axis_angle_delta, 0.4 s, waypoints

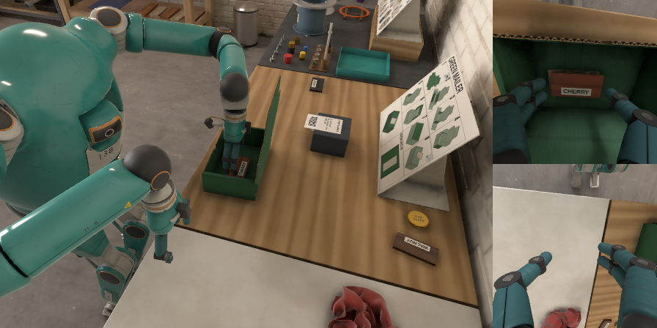R 414 -255 143, 0 14 -99, -3 99 14, 69, tips 0 -44 146, 12 42 147, -12 42 147. L 463 87 63, 0 0 -100, 2 100 0, 89, tips 0 55 145, 12 -51 147, -12 -51 147. Base. Camera 631 -620 742, -14 71 -70, 98 20 1

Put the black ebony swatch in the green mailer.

right position: 0.0 0.0 0.0; gripper: 7.0; thumb: 0.0 0.0 0.0; index: 0.0 0.0 0.0; middle: 0.0 0.1 0.0
left position: 0.0 6.1 4.3; rotation: -0.07 1.00 -0.07 0.1; gripper: 10.9; thumb: 0.0 1.2 0.0; index: 0.0 -1.4 0.0; middle: 0.0 -1.4 0.0
base: 0.0 0.0 0.0
